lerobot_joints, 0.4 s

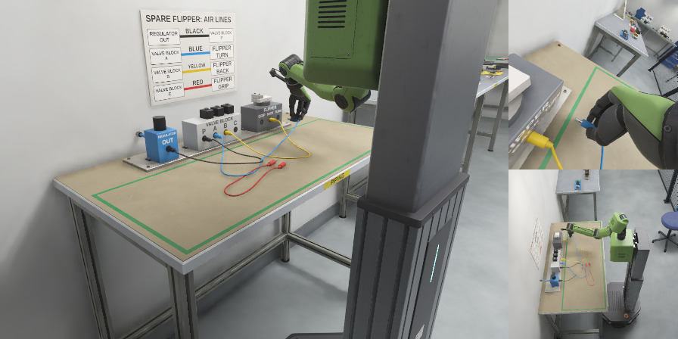R joints 28 30 79 -100 80, 537 -449 909, 7 17 -98, -1 -99 -17, 7, tips 15 38 123, 23 61 125, 6 59 124, -10 43 56. Torso joints 761. Base. Camera -326 662 1245, 65 -66 -37, -72 -70 -1
{"j1.pos": 27.6, "j2.pos": 29.5, "j3.pos": 78.8, "j4.pos": -100.2, "j5.pos": 79.8, "grip.pos": 7, "thumb_x.pos": 15.4, "thumb_y.pos": 38.2, "thumb_z.pos": 123.0, "index_x.pos": 22.9, "index_y.pos": 60.7, "index_z.pos": 125.2, "middle_x.pos": 5.8, "middle_y.pos": 58.9, "middle_z.pos": 124.2, "ring_x.pos": -10.0, "ring_y.pos": 42.9, "ring_z.pos": 55.6, "t1.pos": 760.7, "forward.pos": 0.0, "left.pos": 0.0, "turn_left.pos": 0.0}

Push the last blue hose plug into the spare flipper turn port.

{"j1.pos": 36.5, "j2.pos": 27.4, "j3.pos": 65.5, "j4.pos": -96.5, "j5.pos": 76.9, "grip.pos": 0, "thumb_x.pos": 15.9, "thumb_y.pos": 51.1, "thumb_z.pos": 118.0, "index_x.pos": 21.9, "index_y.pos": 53.0, "index_z.pos": 122.7, "middle_x.pos": 5.5, "middle_y.pos": 53.2, "middle_z.pos": 121.7, "ring_x.pos": -9.9, "ring_y.pos": 42.8, "ring_z.pos": 55.9, "t1.pos": 760.7, "forward.pos": 0.1, "left.pos": 0.0, "turn_left.pos": 0.0}
